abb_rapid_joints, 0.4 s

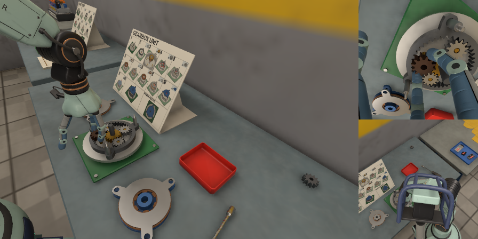R joints -36 -3 131 -9 44 22, 247 183 83, 0 0 -100, 94 33 0, 75, tips 0 -85 146, 23 10 153, -24 11 154. Torso joints 198. Base. Camera 350 -281 465, 28 73 -62, 94 -33 3
MoveAbsJ [-35.7,-3.0,131.3,-8.9,43.6,22.4], vmax, fine, tool0;
g_MoveTo 74.9;
Set_thumb [0.0,-85.0,146.0];
Set_index [22.7,10.1,153.0];
Set_middle [-24.1,11.3,153.7];
Set_torso [197.6];
Set_base [0.0,0.0,0.0];

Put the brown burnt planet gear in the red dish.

MoveAbsJ [-36.5,-6.1,129.0,-8.3,49.0,22.1], vmax, fine, tool0;
g_MoveTo 60.0;
Set_thumb [0.0,-84.3,146.0];
Set_index [9.4,7.6,149.3];
Set_middle [-10.6,7.9,150.5];
